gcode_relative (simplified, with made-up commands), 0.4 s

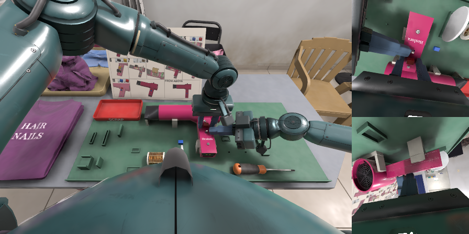R 375 -125 93, 24 86 -45, -96 27 0, 0. L 401 -105 94, 0 0 -100, 0 100 0, 32. Base. Head 0 52. Camera 104 0 508, 62 0 -78, 0 -100 0

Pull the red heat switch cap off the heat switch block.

T2 G91 G1 X0.6 Y0.1 Z-0.2 A0.0 B0.0 C0.0 S0.0
